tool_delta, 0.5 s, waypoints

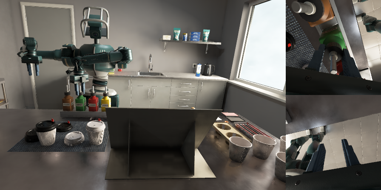R -739 205 1136, 0 100 0, -100 0 -7, 36. L -403 306 1070, 0 100 1, 53 -1 85, 36. Base. Camera 467, 1 27 96, 100 -5 0

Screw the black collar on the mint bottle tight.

R500500500 L501499500500499620491 B500500500
